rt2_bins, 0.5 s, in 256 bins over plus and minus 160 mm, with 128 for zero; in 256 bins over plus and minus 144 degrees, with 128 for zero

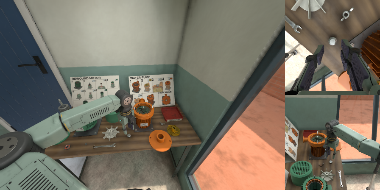R 638 5 80, 0 0 -100, 70 -71 1, 39. Base. Camera 243 -16 600, 82 -15 -56, -18 -98 0

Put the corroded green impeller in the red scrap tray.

0 141 111 208 128 128 128 165 128 128 128
